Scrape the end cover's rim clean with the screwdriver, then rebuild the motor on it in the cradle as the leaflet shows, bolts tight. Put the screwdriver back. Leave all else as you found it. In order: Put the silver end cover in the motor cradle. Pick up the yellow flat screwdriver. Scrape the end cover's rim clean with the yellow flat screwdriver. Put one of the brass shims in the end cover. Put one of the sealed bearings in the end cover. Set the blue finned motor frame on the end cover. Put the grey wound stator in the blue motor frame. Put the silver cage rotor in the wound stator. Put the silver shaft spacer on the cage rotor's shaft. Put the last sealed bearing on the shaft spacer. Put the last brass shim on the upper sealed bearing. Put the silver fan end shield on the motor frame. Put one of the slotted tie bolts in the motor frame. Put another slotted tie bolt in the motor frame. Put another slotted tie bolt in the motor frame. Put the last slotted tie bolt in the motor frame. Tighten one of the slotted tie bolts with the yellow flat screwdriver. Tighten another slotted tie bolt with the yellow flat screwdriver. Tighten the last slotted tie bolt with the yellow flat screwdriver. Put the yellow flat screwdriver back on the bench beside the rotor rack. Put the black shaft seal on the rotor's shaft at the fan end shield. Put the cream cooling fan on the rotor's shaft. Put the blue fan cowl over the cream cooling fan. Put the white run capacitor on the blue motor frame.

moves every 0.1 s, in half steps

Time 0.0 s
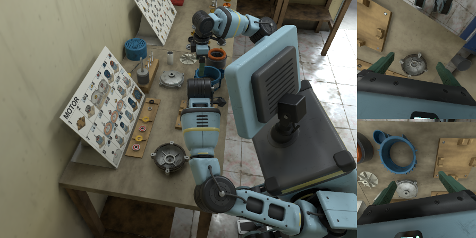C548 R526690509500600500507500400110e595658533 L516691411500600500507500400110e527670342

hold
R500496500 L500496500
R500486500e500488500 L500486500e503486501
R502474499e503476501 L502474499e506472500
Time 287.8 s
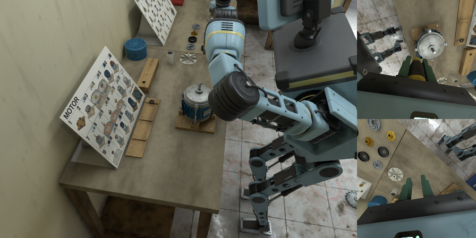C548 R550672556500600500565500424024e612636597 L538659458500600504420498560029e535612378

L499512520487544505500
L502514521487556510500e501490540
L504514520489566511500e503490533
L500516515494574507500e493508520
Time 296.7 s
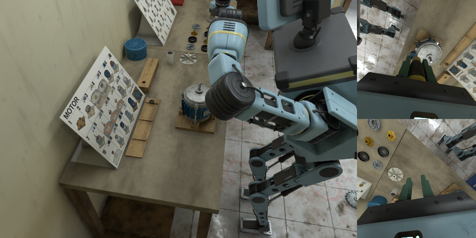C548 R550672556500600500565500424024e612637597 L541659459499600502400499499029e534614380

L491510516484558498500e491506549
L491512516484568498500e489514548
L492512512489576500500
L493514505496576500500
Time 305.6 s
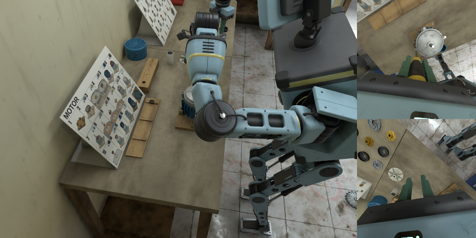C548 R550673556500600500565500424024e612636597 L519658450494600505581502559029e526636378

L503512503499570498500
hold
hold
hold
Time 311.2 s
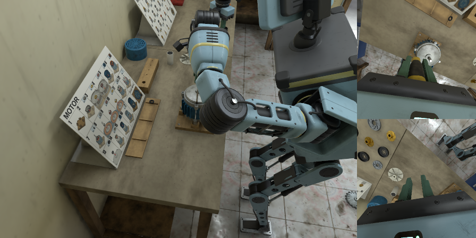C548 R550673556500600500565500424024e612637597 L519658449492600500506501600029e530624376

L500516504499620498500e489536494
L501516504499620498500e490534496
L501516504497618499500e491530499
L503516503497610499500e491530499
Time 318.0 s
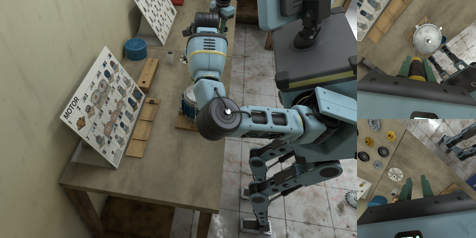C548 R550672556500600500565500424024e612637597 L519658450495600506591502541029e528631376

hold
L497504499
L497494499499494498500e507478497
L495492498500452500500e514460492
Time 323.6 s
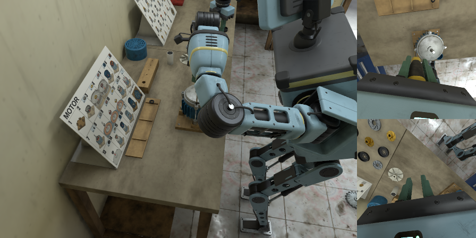C548 R550672556500600500565500424024e612637597 L519658450493600503558502581029e529628376

L503516503499618498500e491530499
L503516501499592498500
L500516500499546498500
L498516501499514498500
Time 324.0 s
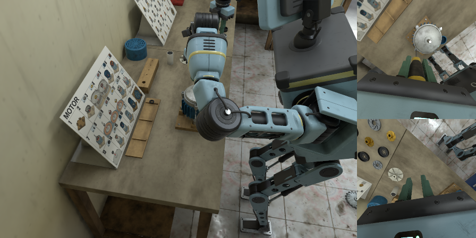C548 R550672556500600500565500424024e612637597 L519658450495600506591502541029e528632376

hold
hold
L499504498e502496499
L497494499499494498500e507480495
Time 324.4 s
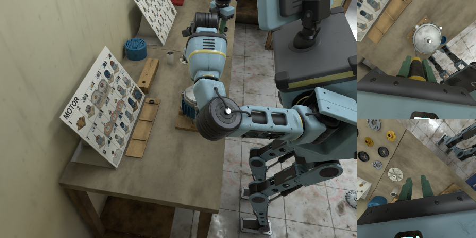C548 R550673556500600500565500424024e612637597 L519658450496600506591501542029e528631376

L497492497500452500500e512466493
L496494495501408502500e513464495
L498500494500388500500
L496496495500384500500e510470504
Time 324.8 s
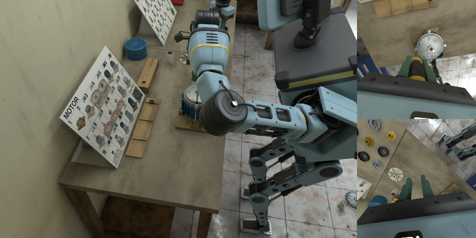C548 R550672556500600500565500424024e612637597 L519657449493600502544501590029e530625375

L497502493500382500500
L499500492500382500500e512472502
L501500493500384500500e513470501
L502498495500384500500
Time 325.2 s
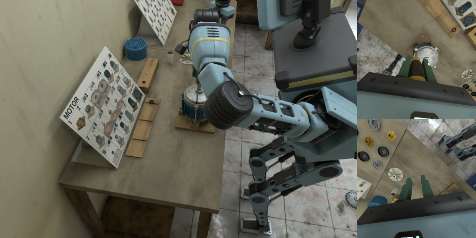C548 R550672556500600500565500424024e612637597 L519657448494600496458501591029e533618376

L504500494500384500500e512474504
L507500495500384500500
L507500497500384500500e512476504
L506500498500384500500e513476501
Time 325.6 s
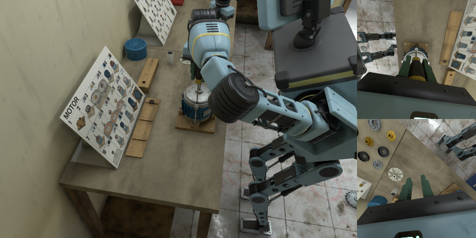C548 R550672556500600500565500424024e612637597 L520657448499600493403501524029e535613377

L506500500500390500500
L506500500500396500500
L505500502502394499500
L506498504502388499500
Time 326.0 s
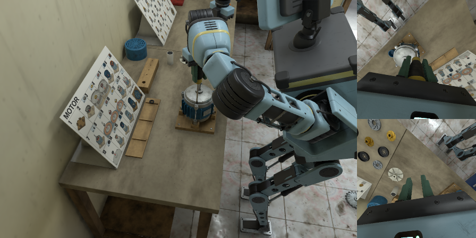C548 R550672556500600500565500424024e612637597 L521657448505600495416501445029e537609376

L506500504500384500500e517476495
L505500507500384500500
L503500507500384500500e523470497
L500500506500384500500e526466500
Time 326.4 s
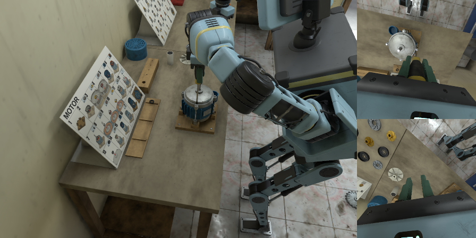C548 R550672556500600500565500424024e612637597 L521657449507600500490501401029e542604376

L499498507500384500500
L499500507500384500500e529468501
L498500505500382500500
L496498506500384500500e535462507
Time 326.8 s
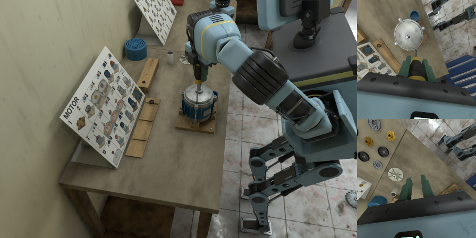C548 R550673556500600500565500424024e612637597 L521657450504600506571501430029e548596376

L495498504500388500500
L493500503501390502500
L494506502501416502500e510490504
L498516501500462500500
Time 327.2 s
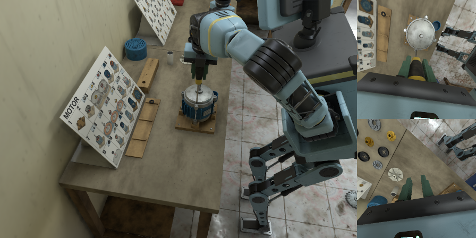C548 R550672556500600500565500424024e612637597 L520658451499600507600502491029e553591378

L499520498500518500500e471530488
L501518497500570500500
L503516497499602498500
L502516495499614498500e463542489
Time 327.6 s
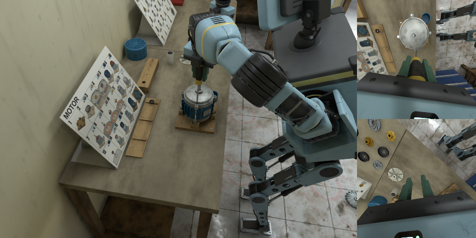C548 R550673556500600500565500424024e612637597 L521658451503600506580501441029e547598375

L501516493500616500500e467540492
L501516493502614499500e469540493
L500516494502614499500e471538499
L498516494502616499500e474536500
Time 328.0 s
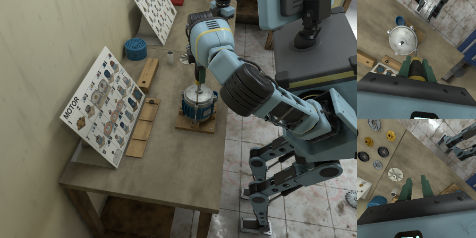C548 R550672556500600500565500424024e612637597 L521658449506600501508501400029e541605375

L498516494502616499500e475536501
L496516495502616499500e477536501
L496516495502616499500e477534503
L494516496502616499500e479534502
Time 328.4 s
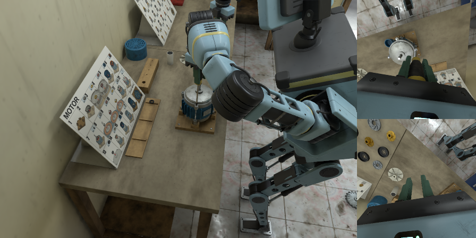C548 R550672556500600500565500424024e612637597 L521658448505600495430500429029e537610376

L493516499501616497500e481532501
L491516499501614497500e482532503
L494516500501616497500e484530502
L494518500501616497500e485532495
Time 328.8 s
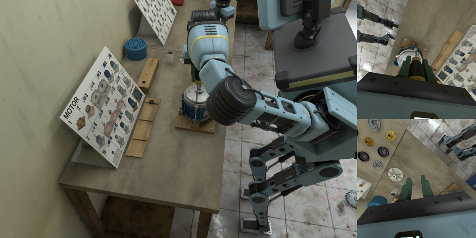C548 R550673556500600500565500424024e612637597 L520658448499600492400499507029e534615377

L494518502500616496500e484534498
L495518504500616496500e485534495
L496518506500616496500e487530499
L496518506499616496500e486534497
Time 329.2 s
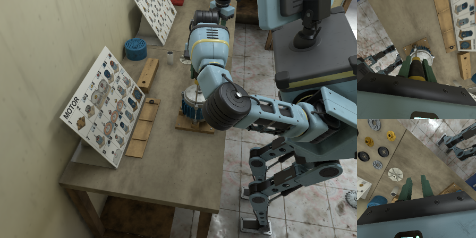C548 R550672556500600500565500424024e612637597 L519658448493600495439500580029e532620376

L498518505499616496500e488532496
L500518504498616494500e489532494
L500518506498616494500e488532498
L502518506497616497500e488536496
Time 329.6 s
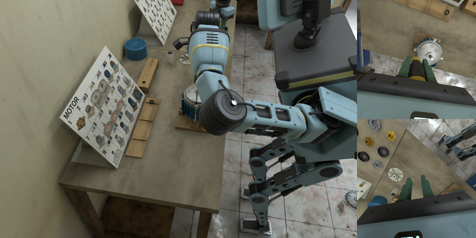C548 R550673556500600500565500424024e612637597 L519658449492600501521501598029e530625376

L502518506497616499500e488538496
L501518504499616496500e490536496
L501518502499590496500e492528497
L500518500499544498500
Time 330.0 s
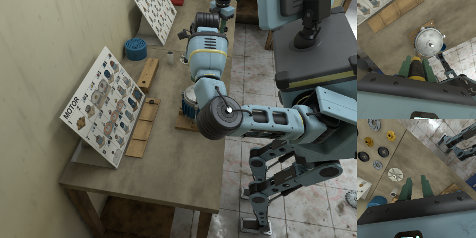C548 R550673556500600500565500424024e612637597 L519658450494600505579502561029e528630375

hold
hold
L497506499e504490499
L497494499e509474496
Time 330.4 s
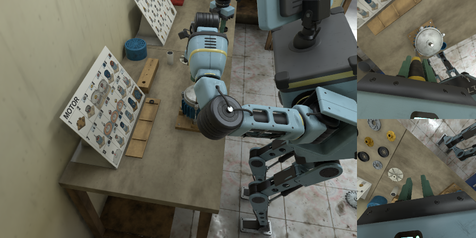C548 R550673556500600500565500424024e612637597 L519658450494600505581501559029e529629375

L499484498e508476499
L502476499500496500500e505482502
L502484499499464498500e513464501
L500492500500428500500e520452496
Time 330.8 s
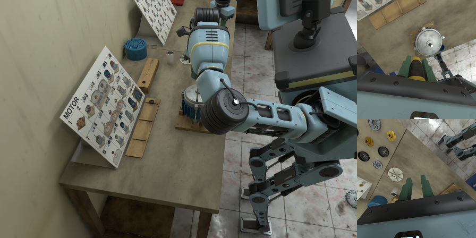C548 R550673556500600500565500424024e612637597 L519655450494600504568501574029e531623375

L500494500500406500500e517460504
L501492502500396500500
L501494502500390500500e512470514
L503496503500390500500
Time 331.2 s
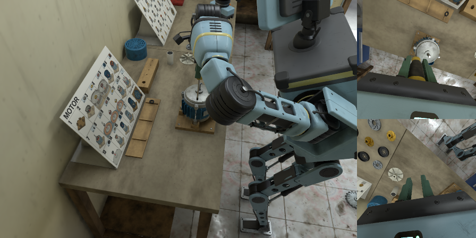C548 R550672556500600500565500424024e612637597 L520653451493600499494501600029e534615377

L506498504500390500500e513470516
L506498504500390500500
L506498504500390500500e515470516
L506500504500390500500
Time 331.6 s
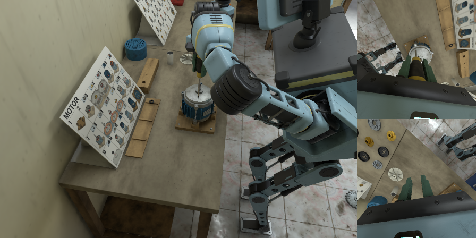C548 R550672556500600500565500424024e612637597 L521653452497600494422501562029e537609380

L507498506500392500500
L507500506500398500500
L504498505500416500500
L503498503500438500500
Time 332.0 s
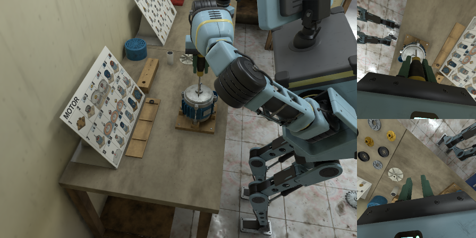C548 R550672556500600500565500424024e612637597 L522653454501600493400501498029e539605382

L503500501500466500500
hold
hold
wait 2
L499504486507500501500e505498474
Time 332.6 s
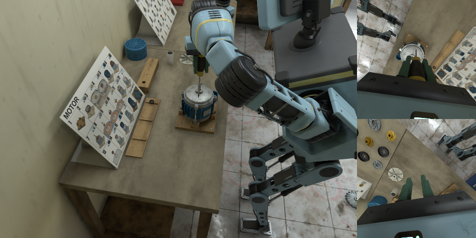C548 R550672556500600500565500424024e612637597 L522653454502600493401501488029e539605383

L498508468512500504500
L497510454517500504500
L496514452517500506500
L496520469515500505500
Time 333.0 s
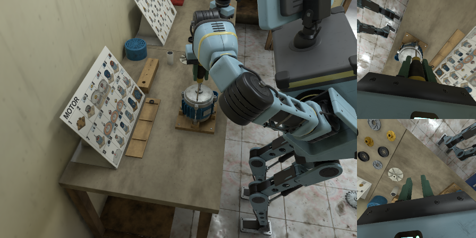C548 R550673556500600500565500424024e612636597 L521655445498600505401498488029e541608368

L497522488510500503500
L499518498504500500500
L500512500
L502508499
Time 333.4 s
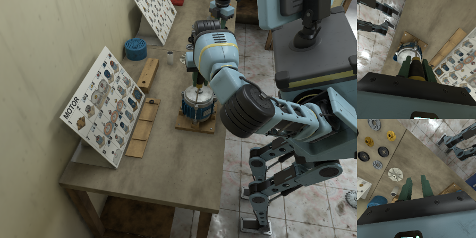C548 R550673556500600500565500424024e612636597 L521659443497600509401498488029e541611363

L502508499
L502508499
L504508500499500498500
hold
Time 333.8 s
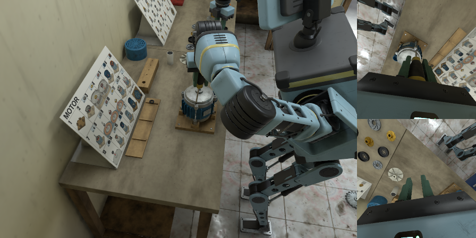C548 R550673556500600500565500424024e612636597 L521659443496599510401497488029e541611363

L507508501
L507508501
L509510501
L509508501e503496501
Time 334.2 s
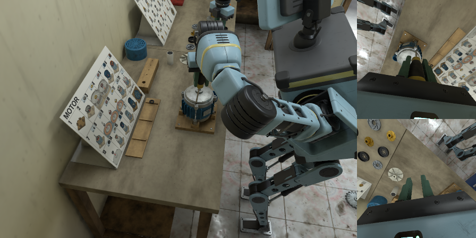C548 R550673556500600500565500424024e612636597 L522659443494599510401495487029e542610362

L511508500e501498502
L512508502
L512508502
L512508502
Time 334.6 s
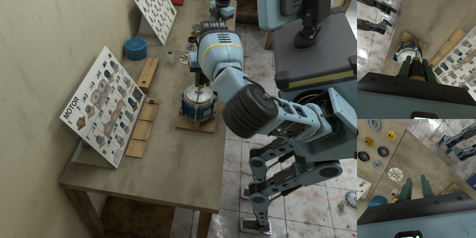C548 R550672556500600500565500424024e612636597 L523659443493599510401495487029e542609362

hold
L512508502
hold
L504508500499512492500
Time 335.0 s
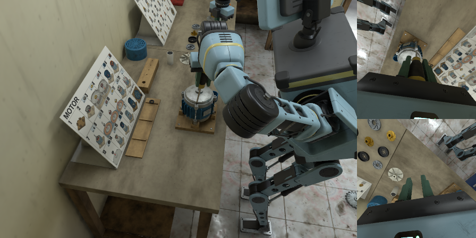C548 R550673556500600500565500424024e612637597 L523659443493599510401494487029e542609362

L497508499499520492500
L496510500499524492500
L494510500499524492500
L494510500500524494500
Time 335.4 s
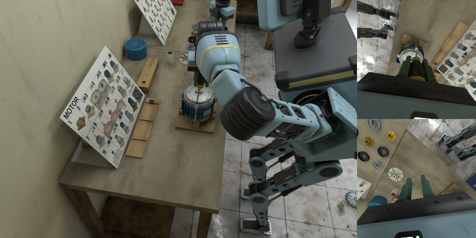C548 R550672556500600500565500424024e612636597 L522659443496599510400496503029e541612362

L494510500499524496500
L494512500499524496500e493508505
L496512501499524498500
L496512501499524498500
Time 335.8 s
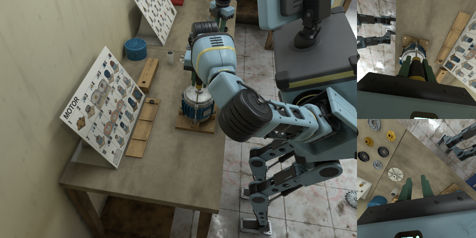C548 R550673556500600500565500424024e612637597 L521659443499599511402497520029e540613362

L496510501499524498500
L496510501497524499500
L497510503497524499500
L498508505495526498500
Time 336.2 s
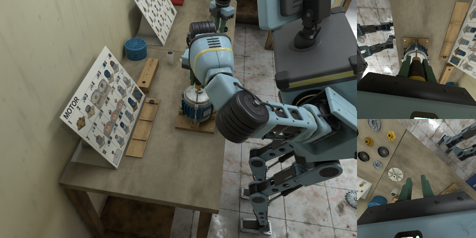C548 R550672556500600500565500424024e612637597 L520659443500599511407496537029e538615363

L497508510491530499500
L500508515487538501500e489496537
L499508520484546504500e489494543
L502510521483556507500e489496543
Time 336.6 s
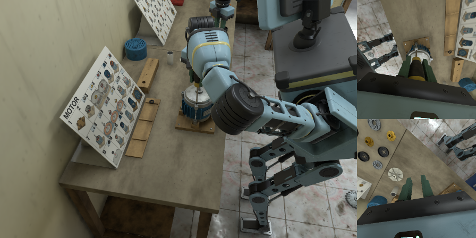C548 R550673556500600500565500424024e612637597 L519659446500600502420498560029e536614370

L503510518486568508500e490500534
L501512513491576506500e490510517
L497512508496582501500e488522503
L495514504500584500500e488526496
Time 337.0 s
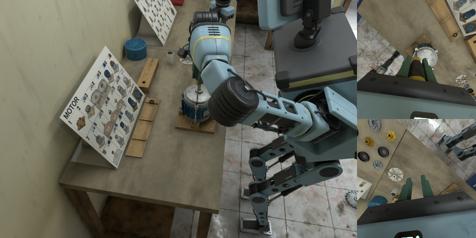C548 R550673556500600500565500424024e612637597 L519659448495600497463501593029e534615375

L497514503500584500500e489526494
L498514505500586500500e489526494
L500514504499588498500e490524496
L500514504499588498500e488526498
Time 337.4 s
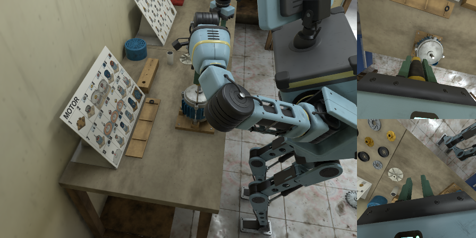C548 R550672556500600500565500424024e612637597 L519659449494600500523501597029e533619374

L501514504499586498500e490526496
L503514503499588498500e490528496
L503514503499584498500e490526497
L503514501499554498500
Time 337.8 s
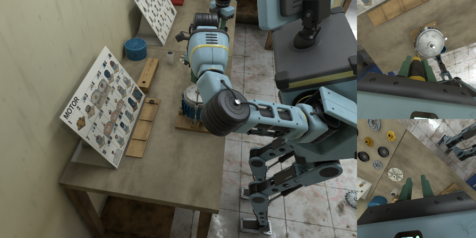C548 R550673556500600500565500424024e612637597 L519659449495600504574501567029e531623374

hold
L500514500
hold
hold
L500512500499494498500
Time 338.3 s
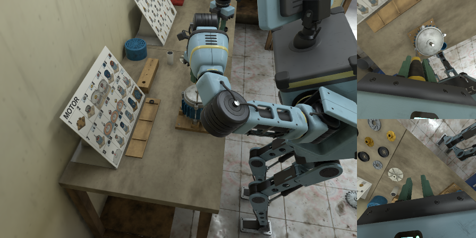C548 R550672556500600500565500424024e612637597 L519659450496600504579501562029e531624374

L499508498499484498500
L499500498499486498500
L500490500
L502480499
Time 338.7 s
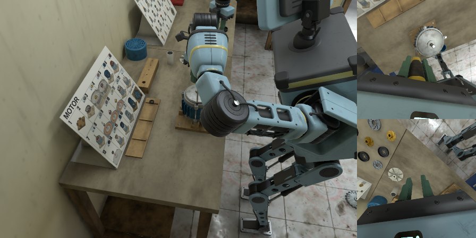C548 R550673556500600500565500424024e612637597 L519658449496600504573500568029e531623374

L502478499498494501500
L501478502500464500500
L501478502500432500500e513468506
L508480503500412500500e516460509
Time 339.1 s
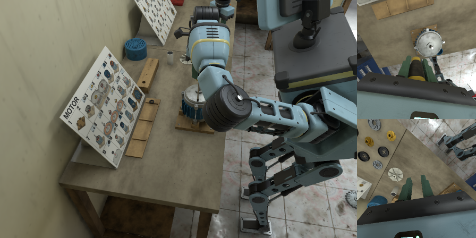C548 R550672556500600500565500424024e612637597 L519653450495600502552500585029e533619375

L514482507500400500500e516462513
L517488510500396500500e516464517
L522492511500396500500e517464517
L522492513500396500500e520462518
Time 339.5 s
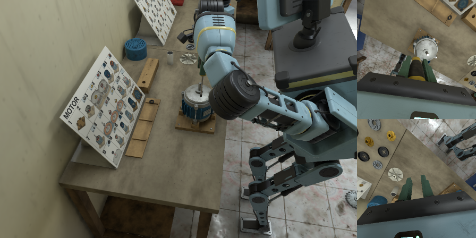C548 R550673556500600500565500424024e612637597 L523650452495600498477500597029e536611378

L522492513500396500500e520464518
L524494512500396500500e520466518
L525494514500396500500e522466517
L522496517500396500500e523466521
